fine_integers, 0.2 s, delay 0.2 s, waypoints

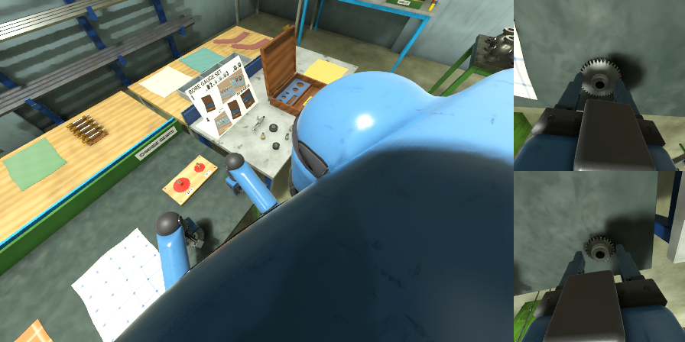R 374 -250 38, 0 0 -100, 1 -100 0, 60. L 360 43 38, 0 0 -100, 1 -100 0, 60. Base. Camera 75 -49 804, 34 -37 -87, -74 -67 0
37352,-25018,3822,-31377,-135,69,6000,36015,4348,3750,-31403,-128,23,6000,0,0,0

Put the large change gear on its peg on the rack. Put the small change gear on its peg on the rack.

37487,-25165,3022,-31442,1,-36,2000,36015,4348,2950,-31414,7,0,2000,-17,32,3
